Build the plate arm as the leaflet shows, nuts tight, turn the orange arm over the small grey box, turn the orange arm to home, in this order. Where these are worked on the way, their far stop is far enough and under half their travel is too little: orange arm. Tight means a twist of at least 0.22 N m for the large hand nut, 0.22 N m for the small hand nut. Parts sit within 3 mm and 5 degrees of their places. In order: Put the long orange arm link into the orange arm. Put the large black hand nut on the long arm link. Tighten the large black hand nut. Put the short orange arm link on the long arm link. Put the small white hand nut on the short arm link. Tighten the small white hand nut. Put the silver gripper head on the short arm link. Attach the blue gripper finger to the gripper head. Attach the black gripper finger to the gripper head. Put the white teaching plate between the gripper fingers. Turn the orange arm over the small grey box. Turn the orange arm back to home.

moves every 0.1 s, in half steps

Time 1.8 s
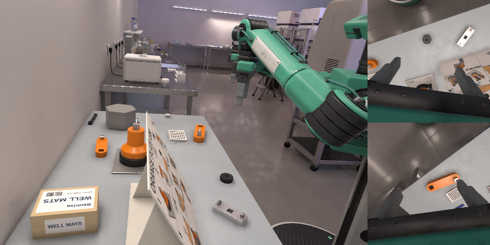C519 R567553567500600500466500406110e624538630 L552551458500600500465500406110e587536382

R504498502 L504498502
L503496500499498501500
L503494500500496503500
L504490499500490506500e509484495
L507486496501484510500e516476488
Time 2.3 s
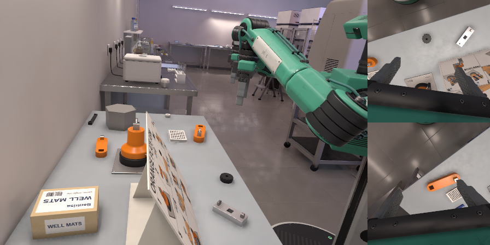C519 R568553567500600500466500406110e624538630 L552550458498600500469500405110e588535381

R503498500 L509480492499480514500e519474488
L507478490498476515500
L507476490498474515500
L507476490499472517500
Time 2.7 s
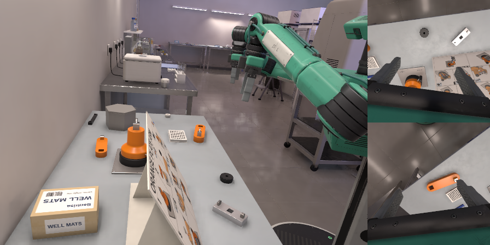C519 R568553567500600500466500406110e624538629 L553546456488599498485496401110e591531379

L509476492499472517500
L510476490499474517500e510484493
L507476490499474517500e514476492
L508476488499474517500
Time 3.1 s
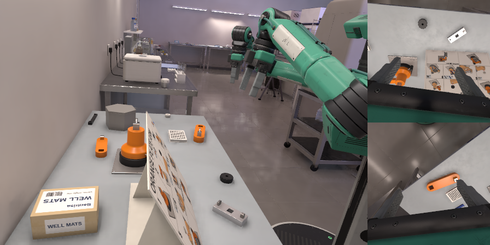C519 R567553567500600500466500406110e624537630 L554542453476597494506496400110e594528377

L508476488499474517500e511482498
L509476489498474515500e511478498
L509476489499472517500e513474499
L510474490499472517500e513472499
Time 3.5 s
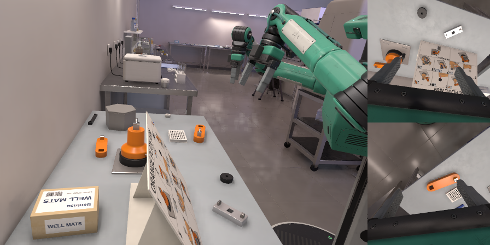C519 R567553567500600500466500406110e624538630 L555537450467594488525497403110e597524376

L509476489498474515500e513472499
L507476490498478513500e514472501
L507482493500484511500
L507486496500490508500e508484500
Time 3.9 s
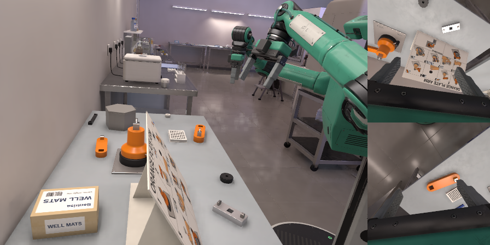C519 R568553567500600500466500406110e624538629 L557533448460590482541500409110e600519375

L504494499498494504500
hold
hold
hold
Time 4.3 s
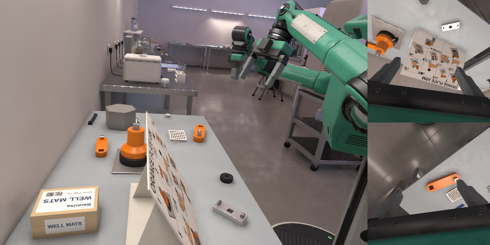C519 R567553567500600500466500406110e624538629 L557532448459589480543500410110e600517375

hold
hold
L504496502
L507494502
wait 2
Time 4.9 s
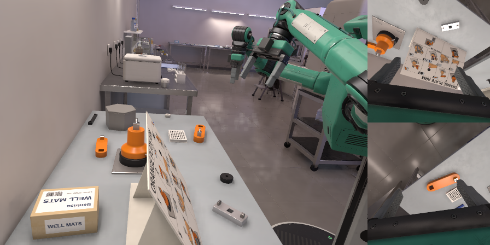C519 R568553567500600500466500406110e624538629 L557532448459589480543500410110e600517375

hold
hold
B505498506
B513494517
R500500503 B524490530
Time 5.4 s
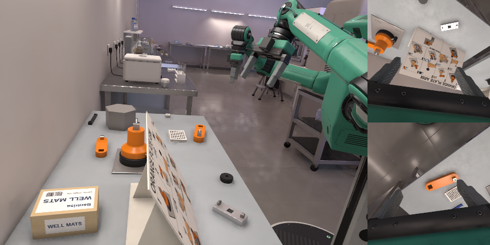C519 R565553566500600500468500405110e620538630 L557531446459589479545500411110e601517375

B533486541
B542483551
B548481559
B554480567
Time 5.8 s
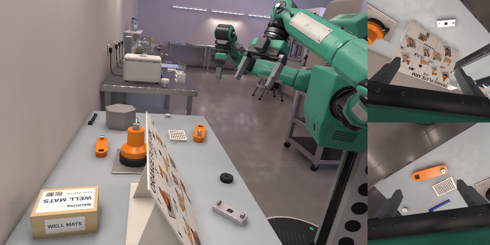C519 R543553559500600500481500402110e589538629 L552532440463589474557500418110e607517375

B558478572
B561477575
B561477575
L503498503 B560478574
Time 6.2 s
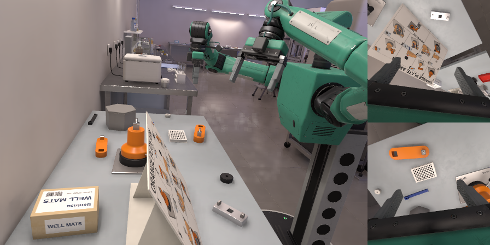C519 R514553541500600500503500400110e544538620 L548532427469589466573500432110e615517375

B557479570
B552480564
B545482556
B537485547
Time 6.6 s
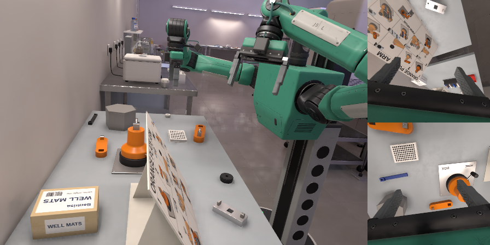C519 R492554521500600500521500402110e506538604 L547532415476589461585500447110e623517377

B529488536
B519492524
B509496512
hold
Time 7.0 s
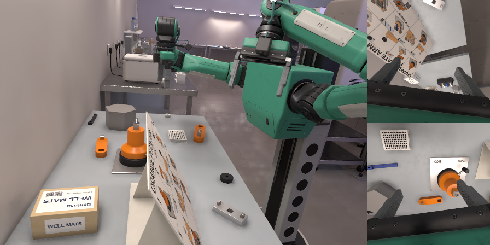C519 R484554512500600500529500404110e492538595 L547532410479589460589500454110e626517378

hold
hold
hold
hold
